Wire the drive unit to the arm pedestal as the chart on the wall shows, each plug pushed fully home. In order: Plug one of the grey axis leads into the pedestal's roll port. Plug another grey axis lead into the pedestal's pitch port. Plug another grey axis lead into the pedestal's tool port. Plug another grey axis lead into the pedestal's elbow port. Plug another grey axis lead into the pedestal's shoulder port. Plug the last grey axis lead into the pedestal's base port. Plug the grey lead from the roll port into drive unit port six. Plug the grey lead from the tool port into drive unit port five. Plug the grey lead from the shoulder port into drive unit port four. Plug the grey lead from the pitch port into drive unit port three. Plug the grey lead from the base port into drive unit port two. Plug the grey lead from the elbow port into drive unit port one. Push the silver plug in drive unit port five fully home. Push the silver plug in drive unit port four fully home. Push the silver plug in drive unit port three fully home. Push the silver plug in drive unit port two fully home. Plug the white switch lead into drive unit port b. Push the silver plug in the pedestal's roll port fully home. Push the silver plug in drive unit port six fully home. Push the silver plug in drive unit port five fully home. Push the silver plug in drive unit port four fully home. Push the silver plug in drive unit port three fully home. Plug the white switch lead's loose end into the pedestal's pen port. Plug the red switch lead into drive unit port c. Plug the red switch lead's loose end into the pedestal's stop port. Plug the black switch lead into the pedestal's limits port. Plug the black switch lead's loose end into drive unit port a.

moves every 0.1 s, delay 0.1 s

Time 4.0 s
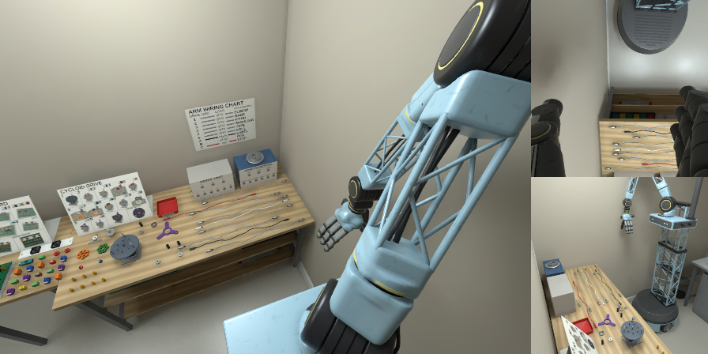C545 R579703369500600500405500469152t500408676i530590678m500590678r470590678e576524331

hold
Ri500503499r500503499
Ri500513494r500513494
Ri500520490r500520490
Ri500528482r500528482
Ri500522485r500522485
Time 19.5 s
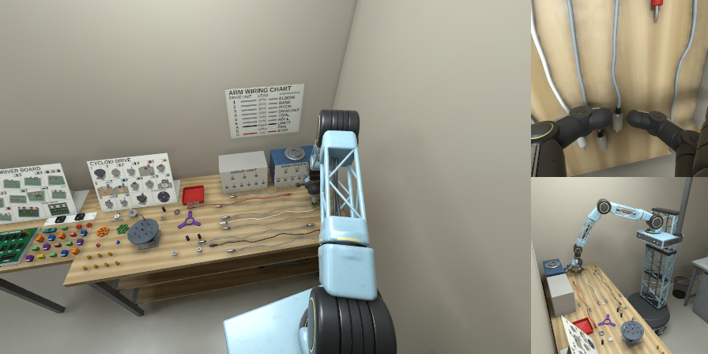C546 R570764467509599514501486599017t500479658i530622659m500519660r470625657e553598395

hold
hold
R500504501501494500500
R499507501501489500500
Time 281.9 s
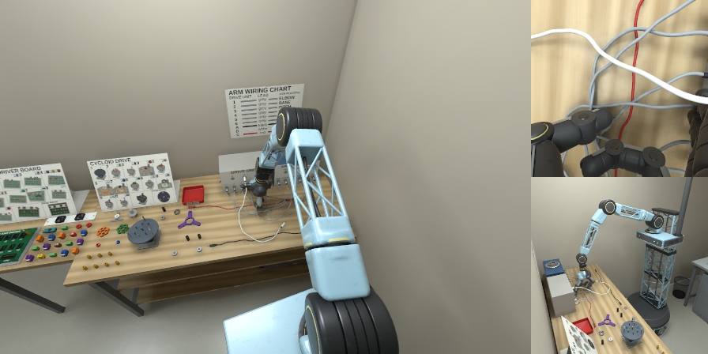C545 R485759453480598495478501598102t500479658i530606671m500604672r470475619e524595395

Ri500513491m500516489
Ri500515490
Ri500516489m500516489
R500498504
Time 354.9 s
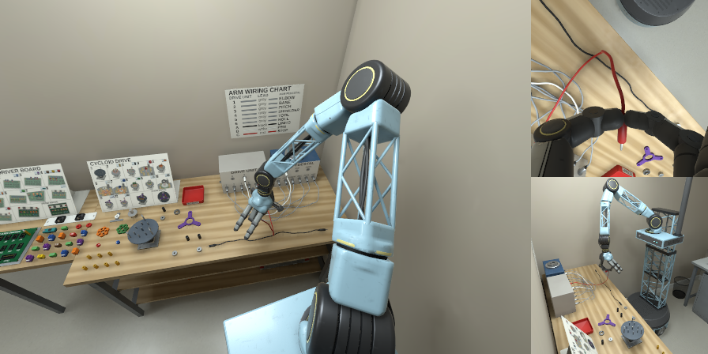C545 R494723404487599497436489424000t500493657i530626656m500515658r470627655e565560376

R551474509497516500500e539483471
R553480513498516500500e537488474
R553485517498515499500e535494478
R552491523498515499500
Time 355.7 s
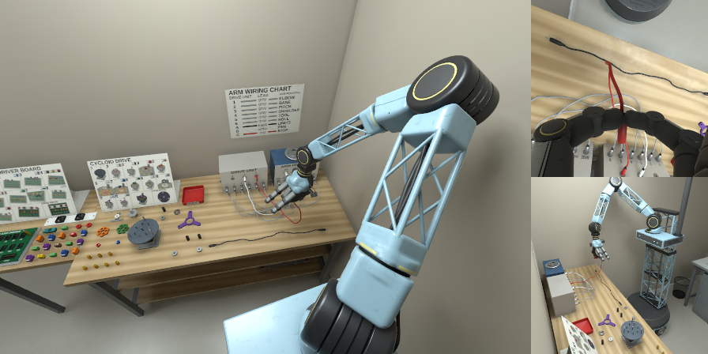C545 R535710419485599498410486460000t500493657i530626656m500515658r470627655e593555359

R534518542499515499500
R529522544500513500500
R523525546500510499500
R514529547e501541526
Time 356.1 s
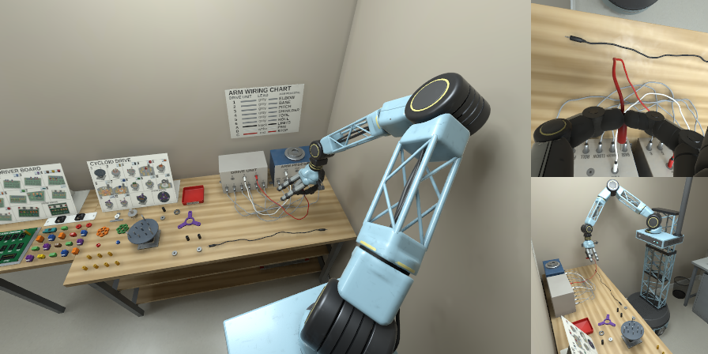C545 R550717436485599499403485480000t500493657i530626656m500515658r470627655e598565365

R506531548
R500533548501500500500
R497533548
R495531548
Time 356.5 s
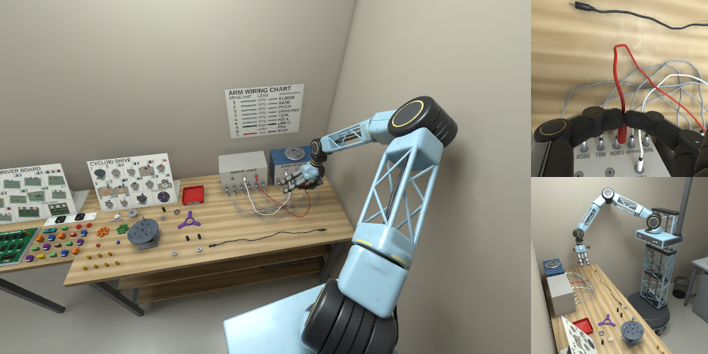C545 R554731457485599498402485484000t500493657i530626656m500515658r470627655e596589378

R495528547
R494521543
R494515538
R495507530
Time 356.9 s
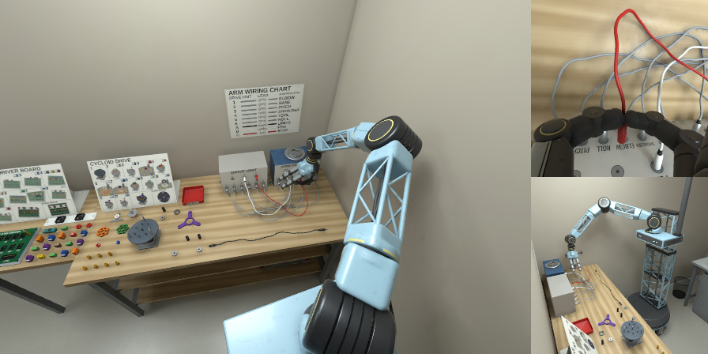C546 R552741473485599498402485484000t500493657i530626656m500515658r470627655e591603386

R496503521
R497499512
hold
hold
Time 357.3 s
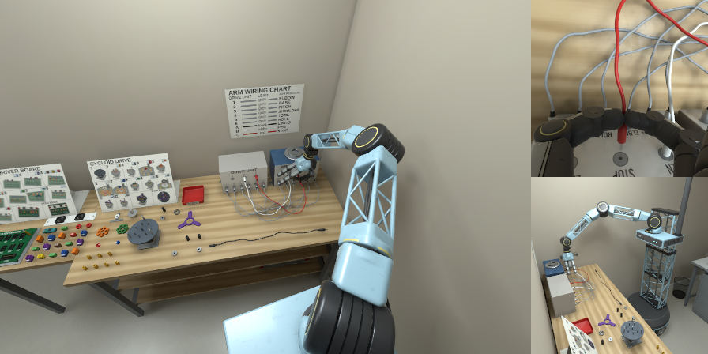C545 R551743482486599498402486484000t500493657i530626656m500515658r470627655e586610390

R499500499501500500500
hold
hold
R501499504
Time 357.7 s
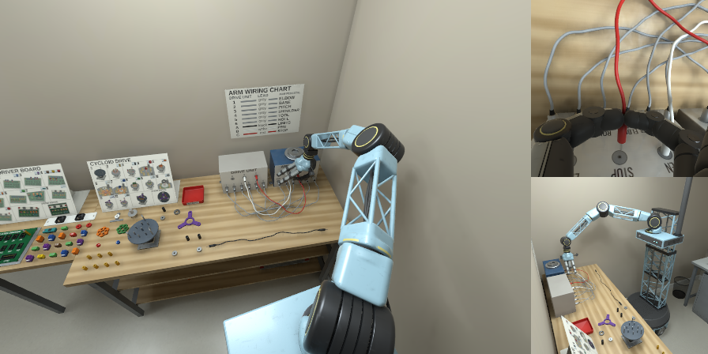C545 R551743482486599499402486484000t500493657i530626656m500515658r470627655e586610389

R501499507
R500499508
R499499505
R499499504
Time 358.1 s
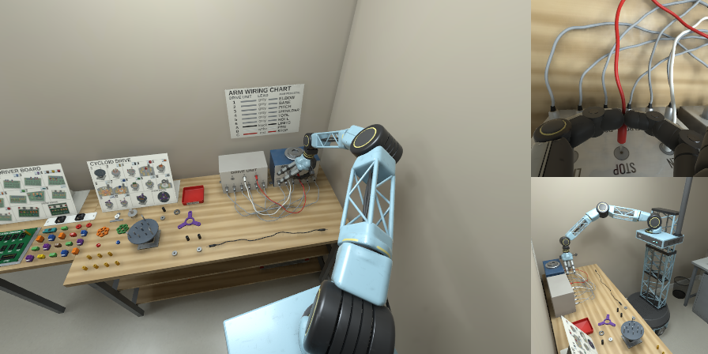C546 R551743485486599499402486484000t500493657i530626656m500515658r470627655e585612390

R499500504
R498500504
R499500504
hold
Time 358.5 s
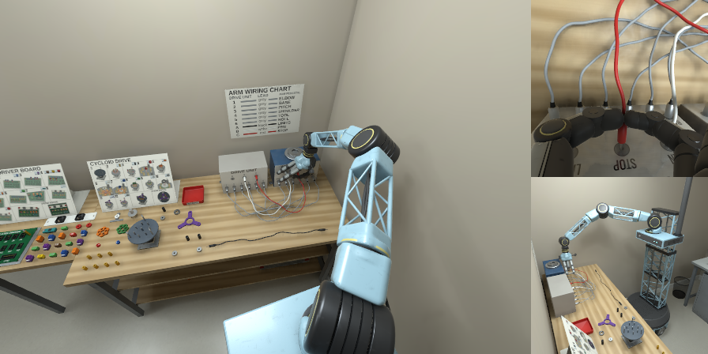C545 R551743486486599499402486484000t500493657i530626656m500515658r470627655e584612391

hold
hold
hold
R500499500
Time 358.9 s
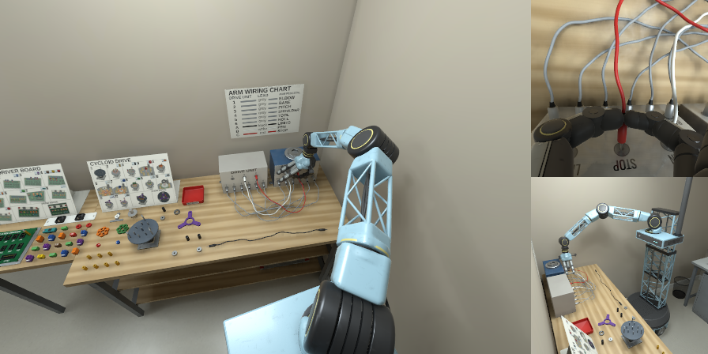C545 R551743486486599499402486484000t500493657i530626656m500515658r470627655e584613391

R501499498
R501500496e506499497
R501500494
R501500493
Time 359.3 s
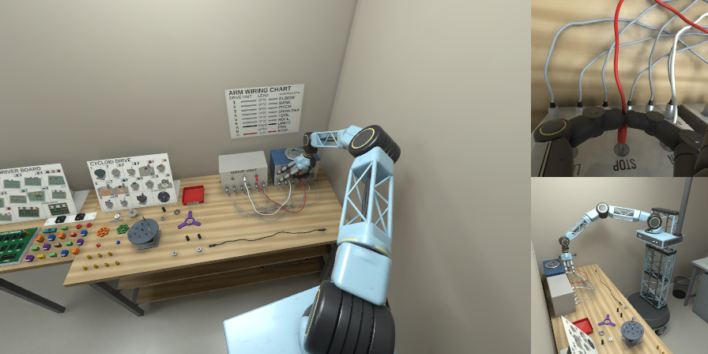C545 R551743485486599500402486484000t500493657i530626656m500516658r470627655e586612390

R501500494
R501500496
hold
hold
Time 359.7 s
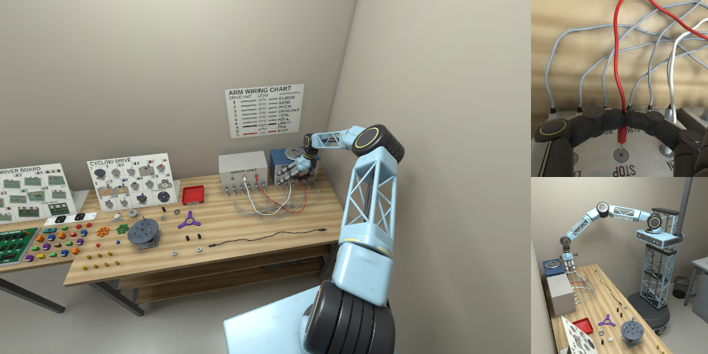C545 R551743483486599500402486484000t500493657i530626656m500515658r470627655e587611389

hold
R499499502
R498499504
R498499504
R499499504
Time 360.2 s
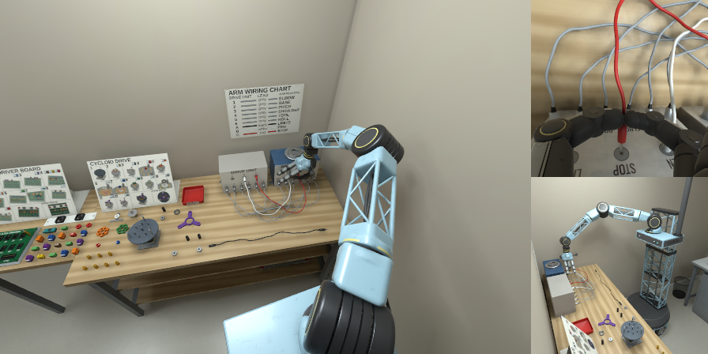C545 R551743484486599499402486484000t500493657i530626656m500515658r470627655e586611390

R500499504
R499500504
R498501504
R499500504
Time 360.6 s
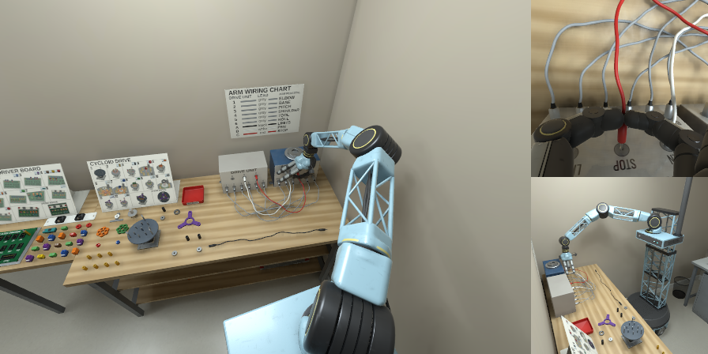C545 R551743486486599499402486484000t500493657i530626656m500515658r470627655e585613390

hold
hold
hold
hold
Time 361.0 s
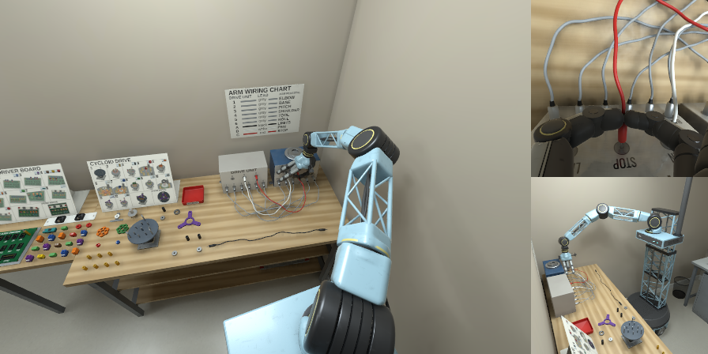C545 R551743487486599499402486484000t500493657i530626656m500516658r470627655e584613391

R499498502503497500500
R500497503506494501500
R500495503508493502500
R500495504508494502500
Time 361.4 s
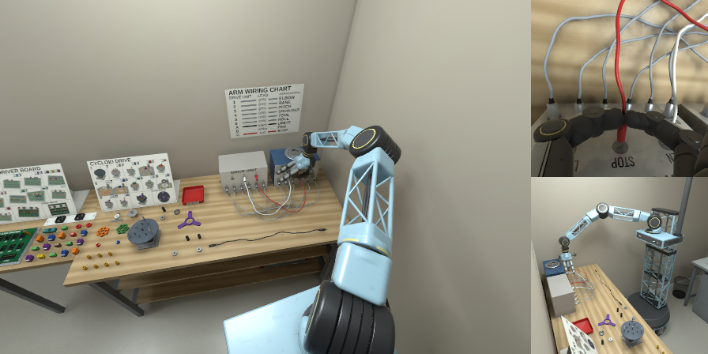C545 R551742487485599503403486478000t500493658i530626656m500515658r470627655e587611389

R500496504505496501500
hold
hold
hold
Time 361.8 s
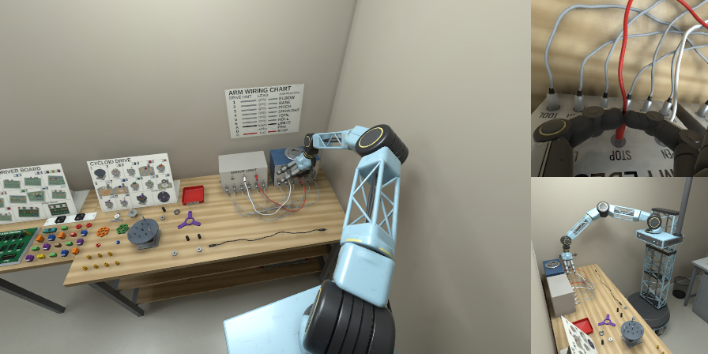C545 R551742488484598508405486473000t500492658i530626656m500515658r470627655e589610388

R500499501t500489500i500499501m500499502r500498502
R499500500t500487500m500499503
R498501499t500487499
R497504498t500494500
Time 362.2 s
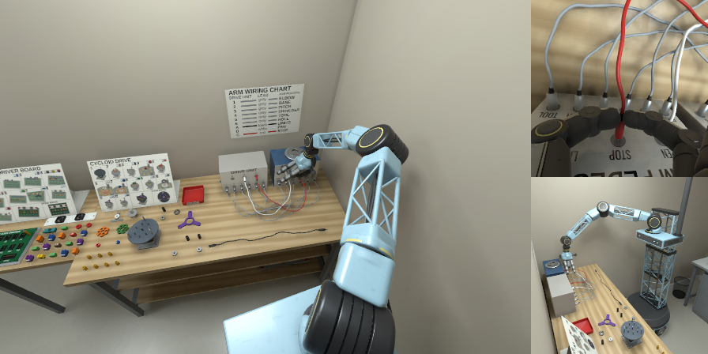C545 R550742488484598508405486473005t500486658i530625656m500514659r470626656e589610388

R497505498500500501500t500501500
R496505498m500500499
hold
hold
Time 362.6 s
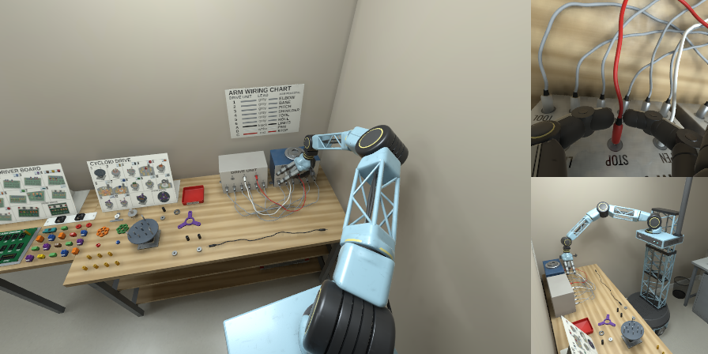C546 R549743487483598508405486473009t500482658i530625657m500514661r470625657e589611388

hold
hold
Rm500499500
R499500500t500504500m500496500
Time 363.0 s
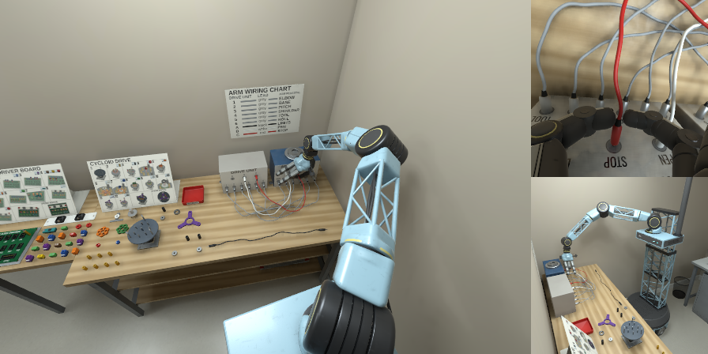C545 R549743487483598508405486473008t500483658i530625657m500514660r470625657e589611388

Rm500495500
Rt500505500m500495500
Rt500499500m500495500
R500499501t500506496i500498502m500489494r500497502
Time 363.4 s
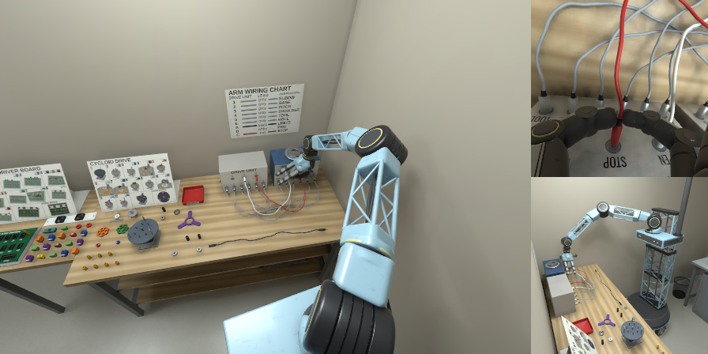C545 R549744487483598508405486473003t500485658i530625657m500512661r470625657e589611389

R499498502t500513492i500494505m500479486r500494505
R499498503t500519488i500491508m500473479r500493506
R499498506i500492507r500492506
R498498508i500492506m500474481r500492506
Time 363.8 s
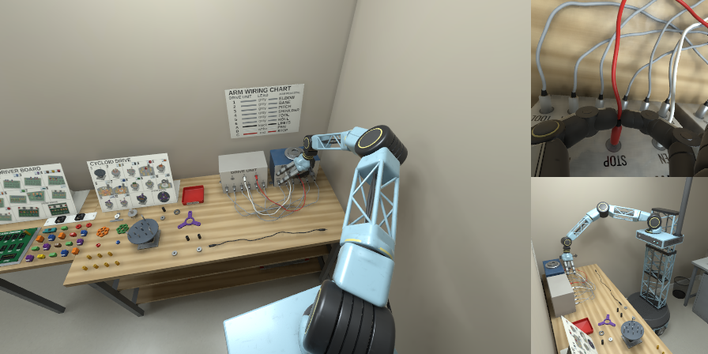C545 R549743488483598508405486473000t500487657i530619662m500509659r470619662e588611389

R497499510i500492506m500474482r500492506
R497499512i500493505r500492505
R497498511r500492505
Rr500492505
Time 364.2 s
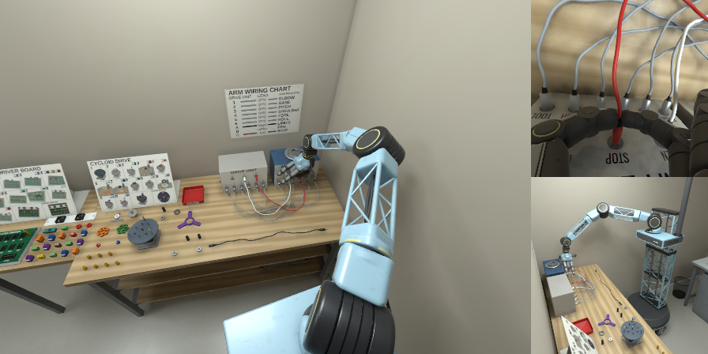C545 R549743490483598508405485473000t500488656i530608670m500509659r470611668e587613390

Rr500492505
Rr500492505
Rr500494503
R498498505t500514492i500504497m500477485r500499500
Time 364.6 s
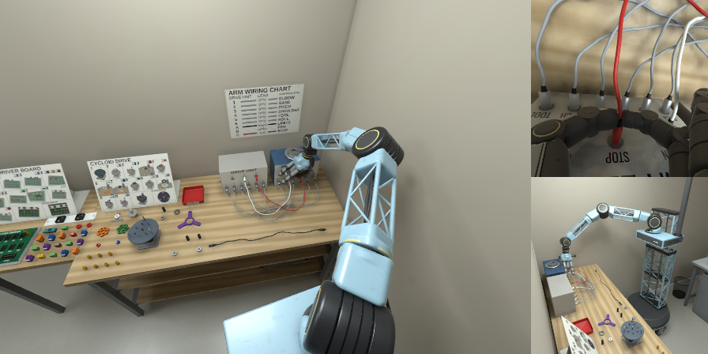C545 R548744490483598508405485473000t500488656i530606671m500509659r470601674e587613390

R499499502t500505496i500510493m500489493r500512493
R500499500t500495500i500517487m500504499r500521487
Rt500492501m500509501r500521486
Rt500492501i500509492m500510501r500516488
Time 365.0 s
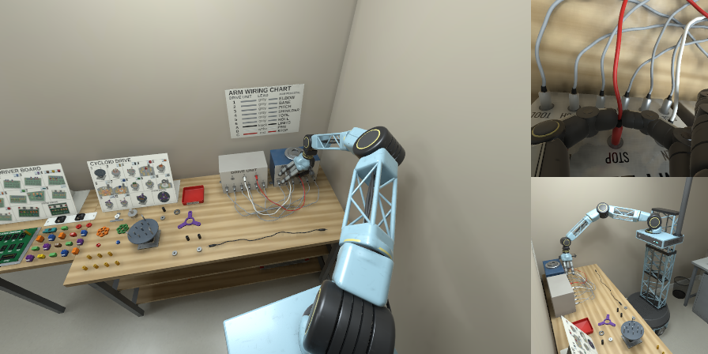C545 R549743489483598509405486473003t500485657i530617664m500511658r470613667e588612389

Rt500493502i500505495m500509502r500507494
Rt500497501m500503501r500504496
Rt500500501r500502498
R500498499t500501500
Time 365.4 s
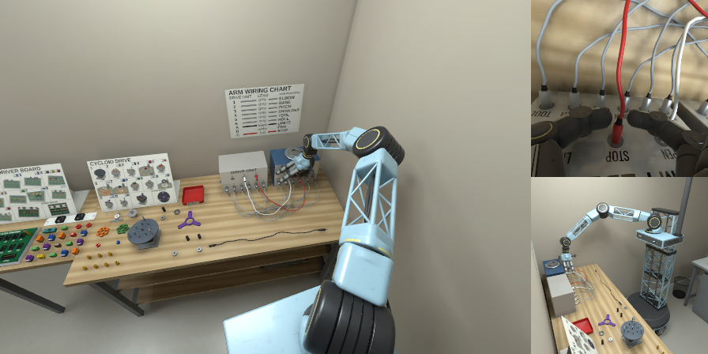C545 R549743489483598508405486473018t500478658i530623658m500520660r470623658e587612389

R500493497m500499500
R501486493
R502480487
R504481478
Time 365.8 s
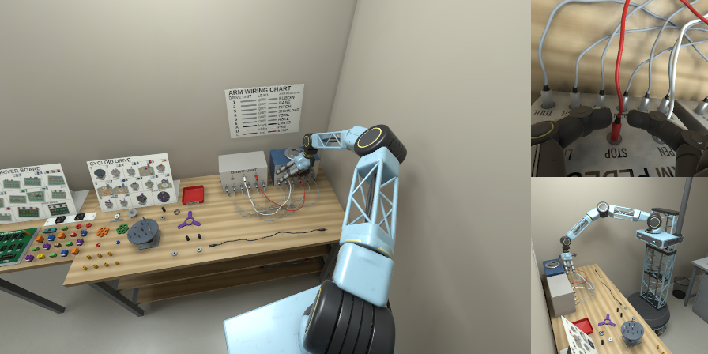C546 R549741488483598508405486473017t500479658i530624657m500519660r470624657e588610388

R507490467500500500500e519472484
R510498457e522472481
R511500450e522470479
R510499452499503500500e517470480
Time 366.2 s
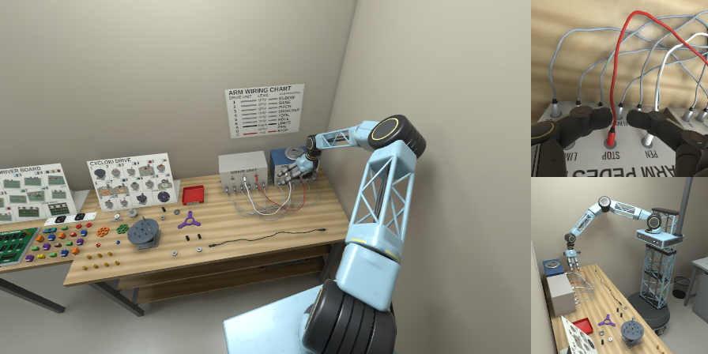C545 R551736476483598509405486473016t500479658i530624657m500519660r470624657e595598382

R509499459499508500500
R508501468498513500500
R506500474498517500500
R505500477498519499500
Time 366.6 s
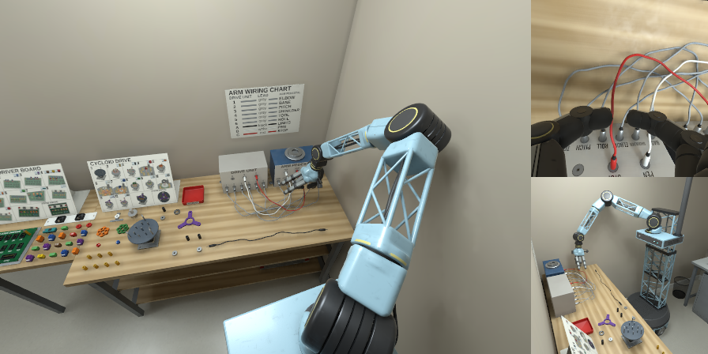C545 R555736458484598510402486486016t500479658i530624657m500519660r470624657e598583375

R505499478499519499500
R506500478499519499500
R506500478498519500500
R505500478498519499500
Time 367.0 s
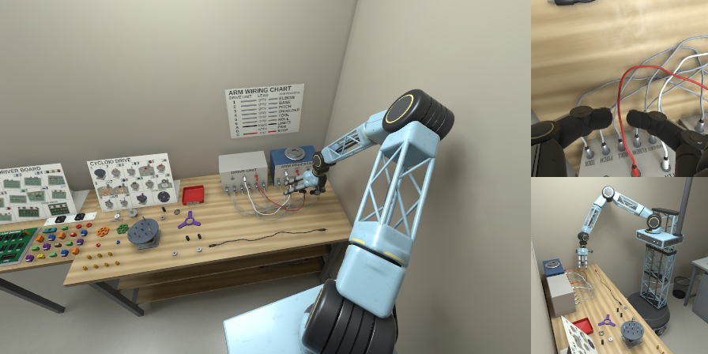C545 R558736450488598513401487510016t500479658i530624657m500519660r470624657e592576375

R505500478498519499500
R505500478499519499500
R506500478499519499500
R506501478498519499500
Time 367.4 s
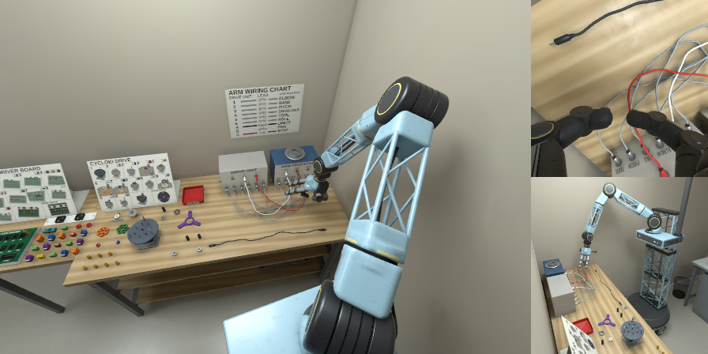C545 R560736441492599514408488536016t500479658i530624657m500519660r470624657e584568374

R505502478498518499500
R506503479499518499500
R506504479499519499500
R505506479498519499500
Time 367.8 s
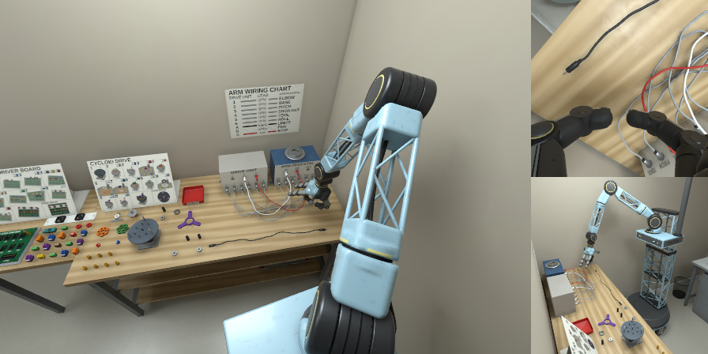C545 R563737431497599514422489562016t500479658i530624657m500519660r470624657e572562375

R505508480498519499500
R505510482499519499500
R505513483499519499500
R504515485499519499500
